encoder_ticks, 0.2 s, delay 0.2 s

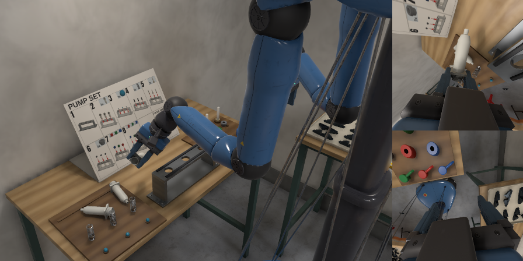R joints 31 -15 122 0 -107 -31, 300 -350 981, 0 0 -100, 0 -100 0, 94. L joints -12 -3 98 -32 -79 -57, 496 248 957, 37 45 -81, -84 -21 -50, 33. Torso joints 845. Base. Camera -261 859 1710, 53 -64 -55, -76 -65 2
2405,1879,3431,2048,834,1691,94,1917,2017,3165,1687,1154,1396,33,845,0,0,2048

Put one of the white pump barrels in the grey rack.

2405,1879,3431,2048,834,1691,94,1828,1990,3181,1598,1187,1332,27,845,0,0,2048
